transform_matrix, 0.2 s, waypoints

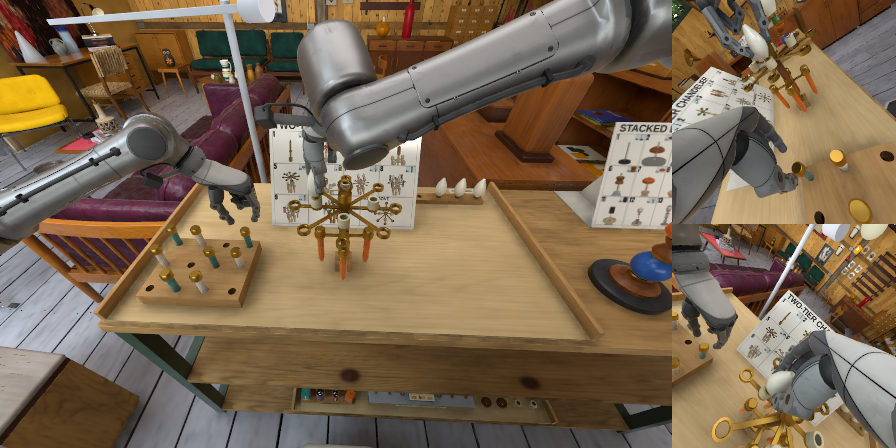R 556 58 1062, -1 1 -100, 98 22 -1, 25, tips 15 30 134, 26 73 136, 7 69 134, -11 47 60. L 582 246 938, 0 0 -100, -26 97 0, 21, tips 14 -25 135, 16 -78 136, 7 -47 80, -11 -44 71. Base. Camera 139 5 1335, 74 3 -67, 4 -100 0
right matrix: -0.215 0.977 -0.008 0.556 0.977 0.215 0.006 0.058 0.008 -0.007 -1.000 1.062; gripper: 0.025; thumb: 0.015 0.030 0.134; index: 0.026 0.073 0.136; middle: 0.007 0.069 0.134; ring: -0.011 0.047 0.060
left matrix: -0.966 -0.257 0.000 0.582 -0.257 0.966 0.002 0.246 0.000 0.002 -1.000 0.938; gripper: 0.021; thumb: 0.014 -0.025 0.135; index: 0.016 -0.078 0.136; middle: 0.007 -0.047 0.080; ring: -0.011 -0.044 0.071
base: 0.000 0.000 0.000

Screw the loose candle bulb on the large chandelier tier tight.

right matrix: 0.235 0.972 0.001 0.556 0.972 -0.235 -0.002 0.058 -0.002 0.002 -1.000 1.061; gripper: 0.011; thumb: 0.016 0.051 0.128; index: 0.024 0.059 0.132; middle: 0.007 0.063 0.132
left matrix: -0.968 -0.252 0.000 0.582 -0.252 0.968 -0.001 0.246 0.000 -0.001 -1.000 0.938; index: 0.017 -0.078 0.136; middle: 0.007 -0.047 0.079; ring: -0.011 -0.045 0.070
